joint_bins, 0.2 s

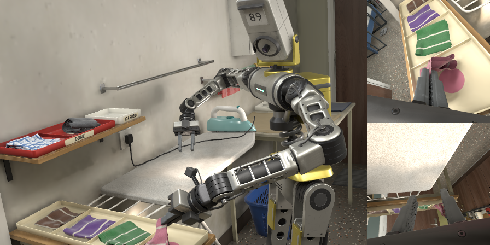R joints 55 86 -75 121 114 -41 -55, 369 -229 993, 24 67 -71, -94 33 0, 40. L joints 45 73 -59 84 128 -35 -106, 539 372 983, 63 -52 -57, -76 -29 -58, 3. Torso joints 489. Base. Camera 629 1426 1513, -15 -96 -24, -98 18 -10

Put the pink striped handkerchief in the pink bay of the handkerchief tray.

128 128 128 128 128 128 128 94 129 129 125 131 123 128 135 0 128 128 128 128
